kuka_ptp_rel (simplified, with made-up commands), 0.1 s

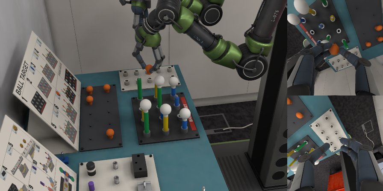R joints -7 11 122 34 -106 141, 497 -113 206, 0 0 -100, -45 -89 0, 26, tips 0 -22 146, 12 21 147, -12 21 147. L joints -4 6 126 19 -96 158, 500 156 196, 1 0 -100, 83 -56 1, 17, tips 0 17 144, 12 -16 146, -12 -17 146. Torso joints 697. Base. Camera 616 1215 843, -7 -81 -59, -99 12 -4

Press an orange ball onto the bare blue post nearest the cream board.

L: PTP_REL {A1 -0.01, A2 -3.39, A3 3.48, A4 0.00, A5 -0.08, A6 0.03}
L: GRIP(2.6)
